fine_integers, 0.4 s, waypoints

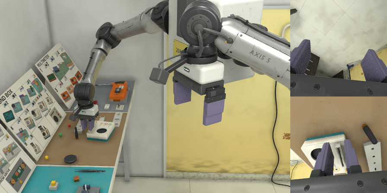R 372 -375 74, 0 0 -100, 75 -66 0, 23. L 367 441 532, 0 0 -100, 0 -100 0, 94. Base. Camera 737 947 847, -40 -81 -42, -89 46 -2
37163,-37512,7435,28599,12891,-28,2283,36744,44091,53152,-31412,-4,10,9400,0,0,0

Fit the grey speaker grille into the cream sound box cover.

49017,-26492,4993,29016,12094,-47,6733,36736,44090,53143,-31417,3,19,9400,-1,3,-2
